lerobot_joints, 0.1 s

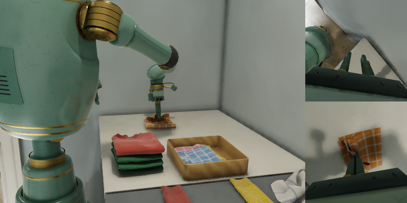R joints 71 21 -91 60 108 -105 -51, 505 -204 834, -20 -18 -96, -78 -57 27, 3. L joints 11 3 -34 121 49 -140 -21, 374 88 887, 30 0 -95, 91 -30 29, 30. Torso joints 380. Base. Camera -654 -786 1222, 86 46 -24, 47 -88 1
{"right_j1.pos": 70.9, "right_j2.pos": 20.9, "right_j3.pos": -90.6, "right_j4.pos": 60.0, "right_j5.pos": 107.5, "right_j6.pos": -104.9, "right_j7.pos": -51.3, "right_grip.pos": 3, "left_j1.pos": 10.6, "left_j2.pos": 3.0, "left_j3.pos": -34.3, "left_j4.pos": 120.7, "left_j5.pos": 49.1, "left_j6.pos": -140.0, "left_j7.pos": -20.8, "left_grip.pos": 27, "t1.pos": 379.9, "forward.pos": 0.0, "left.pos": 0.0, "turn_left.pos": 0.0}

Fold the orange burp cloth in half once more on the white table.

{"right_j1.pos": 70.5, "right_j2.pos": 20.5, "right_j3.pos": -90.2, "right_j4.pos": 58.8, "right_j5.pos": 107.0, "right_j6.pos": -104.0, "right_j7.pos": -52.6, "right_grip.pos": 4, "left_j1.pos": 10.6, "left_j2.pos": 3.0, "left_j3.pos": -34.4, "left_j4.pos": 120.7, "left_j5.pos": 49.1, "left_j6.pos": -140.0, "left_j7.pos": -20.8, "left_grip.pos": 27, "t1.pos": 379.9, "forward.pos": 0.0, "left.pos": 0.0, "turn_left.pos": 0.0}
